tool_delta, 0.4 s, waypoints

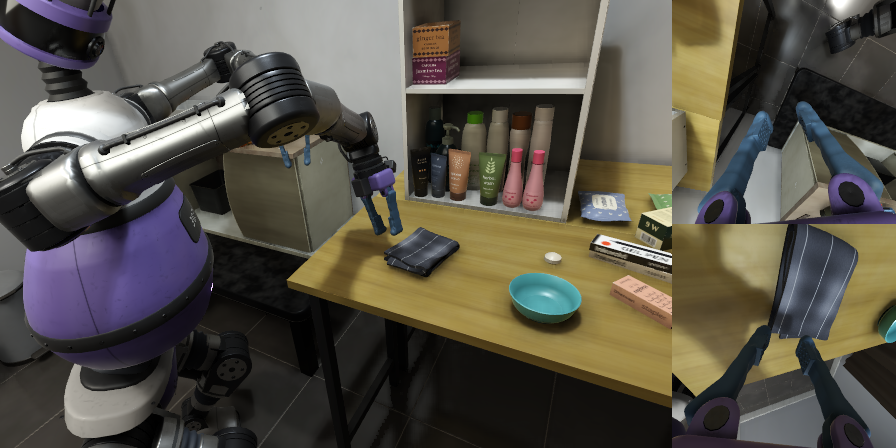R 61 433 739, 21 94 -26, 63 -34 -70, 34. L -141 345 978, 0 100 0, -99 0 -10, 32. Camera 510, -6 49 87, 99 12 0

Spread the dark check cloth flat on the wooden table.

R505493503499500507500 L500500499500500500500
